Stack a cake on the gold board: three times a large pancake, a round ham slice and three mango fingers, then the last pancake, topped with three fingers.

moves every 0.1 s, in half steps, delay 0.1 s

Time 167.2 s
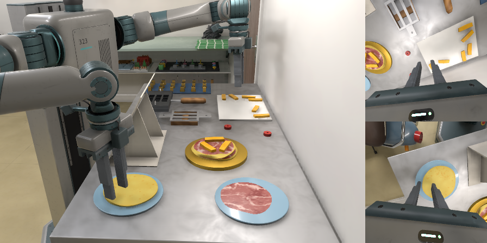C523 R460609403502600504547496588036e377541377 L554584531506600498532500595031e542525616

L520492542501488502500
hold
L502496510
hold
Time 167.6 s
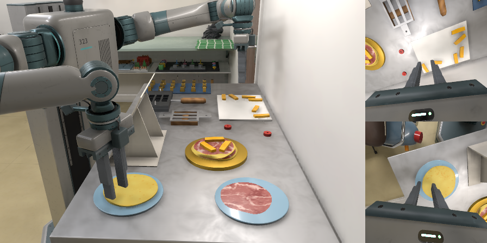C523 R461609403502600504547496588036e377541377 L556583535505600498527501596031e540526620

hold
R499504503
R499510503
R499518503
R499522503
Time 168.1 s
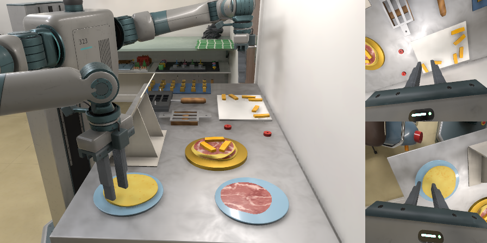C523 R461610403502600504546496588036e377541377 L556583536505600498527500596031e540526620

R499522503
R500522504
R502518504
R501514502e506500500
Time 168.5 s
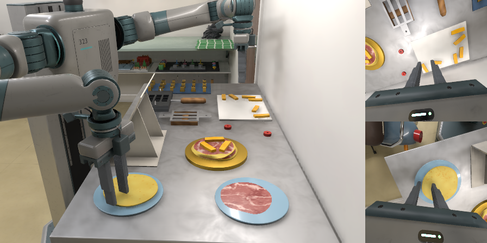C523 R461614403502600504546496588036e377543377 L556583536505600498527500596031e540526620

R501512502
R498510501
hold
R498504501
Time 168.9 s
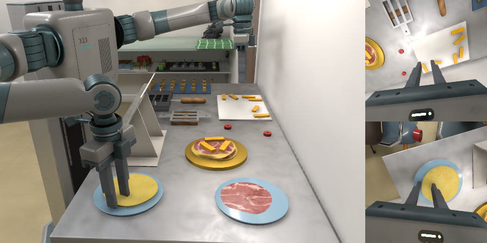C523 R461616403502600504546496588036e378543377 L556583536505600498527500596031e540525620

hold
hold
R499504503500500500497
R500504504
R498504505500500500497
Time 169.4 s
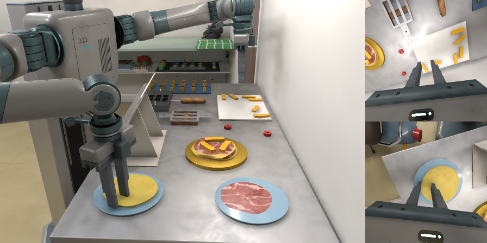C523 R461616403502600504546495588033e378543377 L556583536505600498527500596031e540525620

R499502507
R498502505500500500497
R500502506
R500502506500500500497
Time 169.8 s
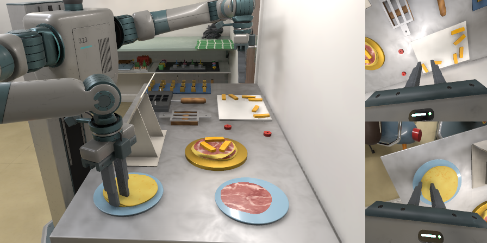C523 R461616404503600505546495588027e378543377 L556583536505600498527500596031e540525620

hold
R500502504500500500497
R500502506
R500502506500500500497
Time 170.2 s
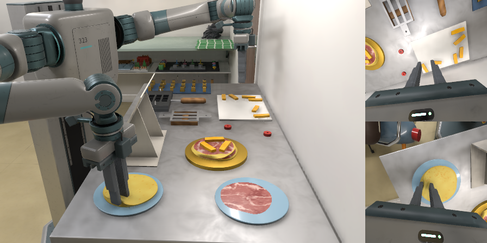C523 R462616405503600505547494588021e378543377 L556583536505600498527500596031e540525620

hold
R498504505500500500497
R499504507
R499504507500500500497
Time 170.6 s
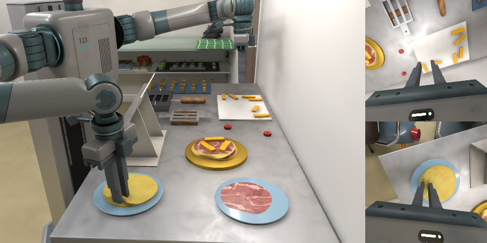C523 R462616405503600505547494588015e379543377 L556583536505600498527500596031e540525620

R500504506
R500504506503500501497
R500504506
R500504506502500499497
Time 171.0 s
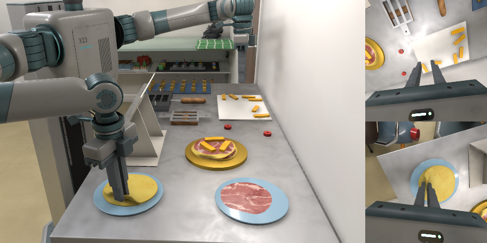C523 R462616406503600506547494588008e379543377 L556583536505600498527500596031e540525620

hold
R500504504
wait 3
R499502503
R499498503
R500494504499500503500
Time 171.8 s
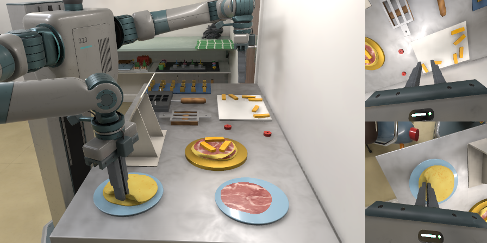C523 R462616407504600506547493588005e379543377 L556583536505600498527500596031e540525620

R500486506
R500478506496500502500
R501466508494500502500
R502460510493500503500
